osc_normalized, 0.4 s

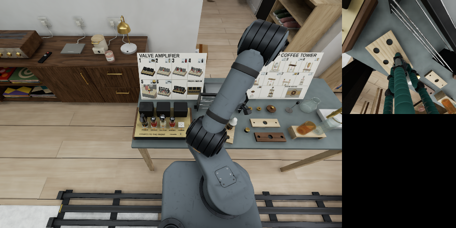R 448 -116 103, 0 0 -100, 99 -12 0, 41. Base. Camera 9 169 828, 53 1 -85, 1 -100 0

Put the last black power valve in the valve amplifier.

[-0.028, 0.225, 0.332, -0.005, 0.003, -0.146, 0.45, 0.000, 0.000, 0.000]
